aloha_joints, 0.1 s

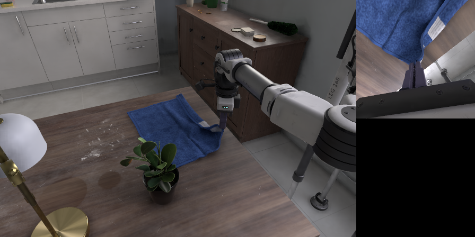R joints -35 92 90 128 88 89 117, 569 -186 825, 0 0 -100, -50 -86 0, 2. Torso joints 560. Camera 914 356 1321, -26 -76 -60, -94 35 -3
[-0.606, 1.607, 1.565, 2.238, 1.539, 1.548, 2.038, 0.02, 0.560]

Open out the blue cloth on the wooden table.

[-0.638, 1.582, 1.619, 2.308, 1.594, 1.523, 2.114, 0.00, 0.560]
